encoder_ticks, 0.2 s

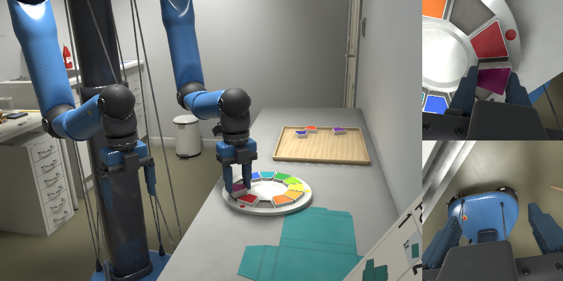R joints -12 4 110 0 -113 12, 439 -142 87, 0 0 -100, 0 -100 0, 94. L joints -11 10 94 0 -104 -3, 486 132 44, 0 0 -100, -25 -97 0, 40. Torso joints 735. Camera 1193 -393 474, -80 51 -32, 55 83 -6
1916,2088,3296,2049,760,2181,94,1918,2157,3119,2050,870,2013,40,735

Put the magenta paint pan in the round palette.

1916,2088,3296,2049,760,2181,94,1917,2156,3119,2050,871,2014,34,735
